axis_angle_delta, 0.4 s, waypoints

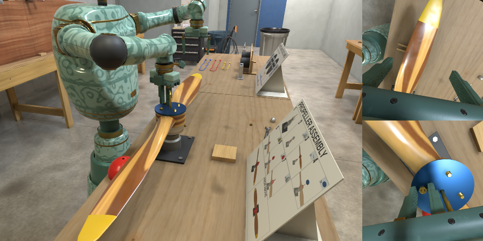R 352 -155 1055, 0 0 -100, 93 -37 0, 21. L 390 259 1169, 0 0 -100, 99 13 0, 110. Base. Camera 637 -1046 1433, -22 87 -44, 97 24 0

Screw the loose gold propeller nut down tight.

right position: 0.1 0.0 0.0; rotation: -0.01 0.01 1.00 56.6
left position: 0.0 0.0 0.0
base: 0.0 0.0 0.0
